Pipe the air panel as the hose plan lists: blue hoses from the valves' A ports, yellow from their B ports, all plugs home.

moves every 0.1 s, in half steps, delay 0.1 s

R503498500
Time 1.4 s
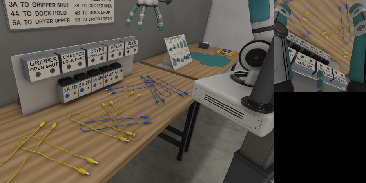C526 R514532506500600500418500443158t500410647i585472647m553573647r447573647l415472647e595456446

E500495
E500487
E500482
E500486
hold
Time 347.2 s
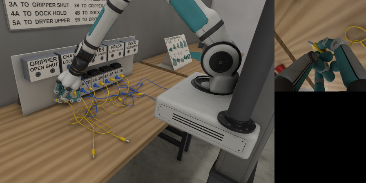C526 R428610445454589493569530434030t500529598i509493645m516522608r490507645l514505619e517475428

R593452538488526496500
R584452550487528498500
R575452562488532500500
R562454575489534502500
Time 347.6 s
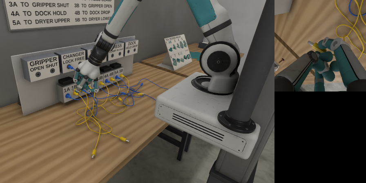C526 R447598457453588496550522416030t500529599i509493645m516522608r490507645l514505618e532464429

R547456586490534503500
R533460594494534506500
R523462596495530508500
R508466598497526507500
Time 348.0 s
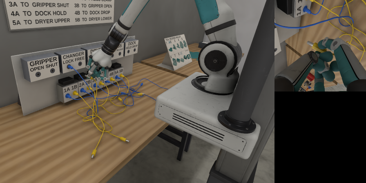C526 R453591475449586502530520407030t500529598i509493645m516522608r490507645l514505619e540461433

R489474598498524508500
R464488587499518510500
R447500574501510509500
R448504553
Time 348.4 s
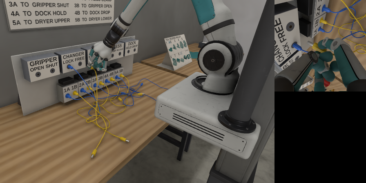C526 R445588495444583508516520403030t500529599i509493645m516522608r490507645l514505619e536466441

R460502534501502502500
R480498514
R498498504
hold
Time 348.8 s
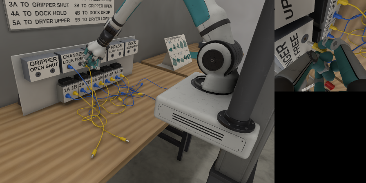C526 R440588500444582508515520403030t500529598i509493645m516522608r490507645l514505619e533470444

hold
hold
hold
R502498499
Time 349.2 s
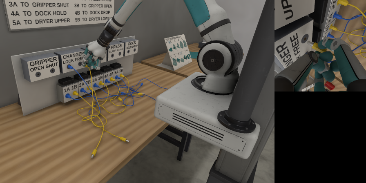C526 R440589500444582508515520403030t500529599i509493645m516522608r490507645l514505619e533470444

R500498500
hold
hold
hold
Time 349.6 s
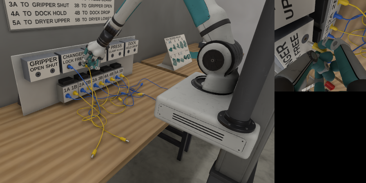C526 R439589500444582508515520403030t500528599i509493645m516522608r490507645l514505618e532470444

R500498500498498497500
R498498504494498494500
R496498505493498492500
R499498505495496491500
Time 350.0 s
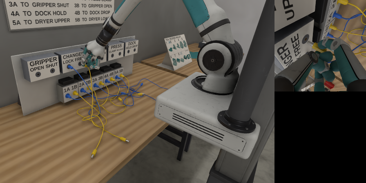C526 R439589500447585505517516403030t500529598i509493645m516522608r490507645l514505619e531471445

R499498505496496493500
R499498503494498494500
R499498503495498496500
R498498504497498495500
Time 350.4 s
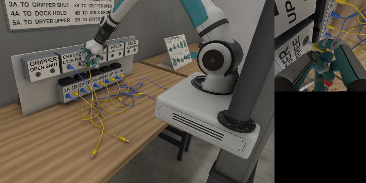C526 R438589501451587501520512403030t500529599i509493645m516522608r490507645l514505618e530473446

R496498505
R492498507
hold
hold
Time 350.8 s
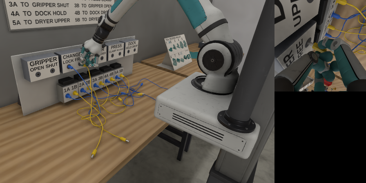C526 R436589502453588500521511403030t500529598i509493645m516522608r490507645l514505619e528474447

hold
hold
Ri494506498r508495498
Ri482510487r515486487
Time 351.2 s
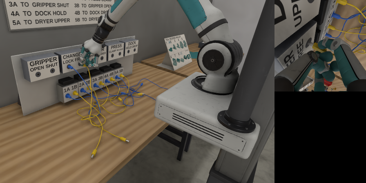C526 R436589502453588500520511403030t500529599i510493646m516522608r490508647l514505618e529474447

hold
hold
hold
Ri483511487
